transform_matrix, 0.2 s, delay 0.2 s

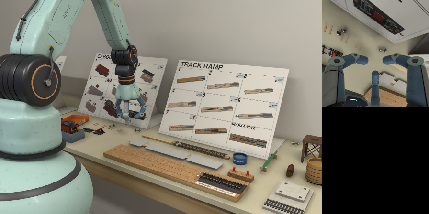R 433 92 54, 5 1 -100, 5 -100 -1, 37, tips 0 -26 133, 23 13 133, -23 13 133. Base. Camera -399 -697 451, 76 58 -29, 60 -80 -2
matrix: 0.998 0.046 0.051 0.433 0.046 -0.999 0.008 0.092 0.051 -0.005 -0.999 0.054; gripper: 0.037; thumb: 0.000 -0.026 0.133; index: 0.023 0.013 0.133; middle: -0.023 0.013 0.133
base: 0.000 0.000 0.000

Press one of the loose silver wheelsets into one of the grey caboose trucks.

matrix: 0.992 -0.114 0.061 0.448 -0.114 -0.993 -0.006 0.077 0.062 -0.001 -0.998 0.033
